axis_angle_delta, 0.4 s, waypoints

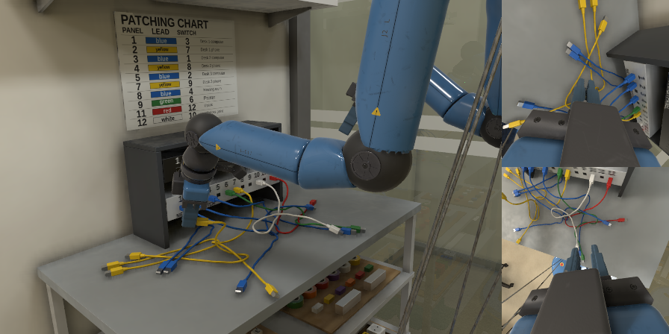R 415 -188 269, 40 28 -87, 44 -89 -8, 24. L 535 257 121, 43 -9 -90, 70 -60 39, 7. Base. Camera -139 761 437, 67 -70 -24, -73 -68 -4

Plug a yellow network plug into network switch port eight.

right position: 2.5 10.9 -0.5; rotation: 0.88 0.01 -0.48 17.7
left position: 0.1 -4.3 2.8; rotation: -0.26 -0.35 -0.90 26.3; gripper: 0.0
base: 0.0 0.0 0.0
